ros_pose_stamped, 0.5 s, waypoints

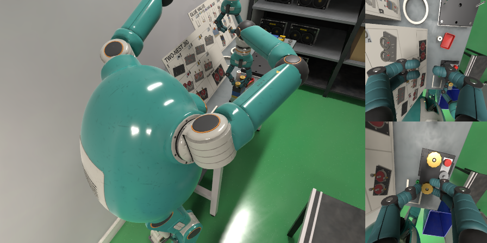R 474 73 984, -1 1 -100, 60 -80 -2, 16, tips 0 -17 145, 12 15 145, -12 17 146. L 587 263 1111, -2 0 -100, 37 -93 0, 22, tips 0 20 129, 12 -19 130, -12 -19 130. Base. Camera -222 -502 1619, 40 59 -70, 80 -60 -4
right_pose: {position: {x: 0.4739, y: 0.0732, z: 0.9835}, orientation: {x: -0.949, y: -0.316, z: 0.003, w: 0.009}}
right_gripper: {position: 0.0157}
right_thumb: {thumb_x: 0.0000, thumb_y: -0.0168, thumb_z: 0.1446}
right_index: {index_x: 0.0115, index_y: 0.0145, index_z: 0.1445}
right_middle: {middle_x: -0.0115, middle_y: 0.0174, middle_z: 0.1462}
left_pose: {position: {x: 0.5873, y: 0.2634, z: 1.1106}, orientation: {x: -0.982, y: -0.189, z: 0.008, w: 0.000}}
left_gripper: {position: 0.0219}
left_thumb: {thumb_x: 0.0000, thumb_y: 0.0203, thumb_z: 0.1292}
left_index: {index_x: 0.0115, index_y: -0.0187, index_z: 0.1303}
left_middle: {middle_x: -0.0115, middle_y: -0.0187, middle_z: 0.1303}
base: {forward: 0.0000, left: 0.0000, turn_left: 0.000}

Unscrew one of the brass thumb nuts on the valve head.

right_pose: {position: {x: 0.4737, y: 0.0701, z: 0.9848}, orientation: {x: -0.626, y: -0.780, z: -0.001, w: 0.009}}
right_gripper: {position: 0.0004}
right_thumb: {thumb_x: 0.0000, thumb_y: 0.0000, thumb_z: 0.1365}
right_index: {index_x: 0.0115, index_y: 0.0066, index_z: 0.1415}
right_middle: {middle_x: -0.0115, middle_y: 0.0025, middle_z: 0.1402}
left_pose: {position: {x: 0.5872, y: 0.2632, z: 1.1108}, orientation: {x: -0.982, y: -0.189, z: 0.008, w: 0.000}}
left_gripper: {position: 0.0224}
left_thumb: {thumb_x: 0.0000, thumb_y: 0.0200, thumb_z: 0.1290}
left_index: {index_x: 0.0115, index_y: -0.0183, index_z: 0.1302}
left_middle: {middle_x: -0.0115, middle_y: -0.0183, middle_z: 0.1302}
base: {forward: -0.0001, left: -0.0001, turn_left: 0.000}
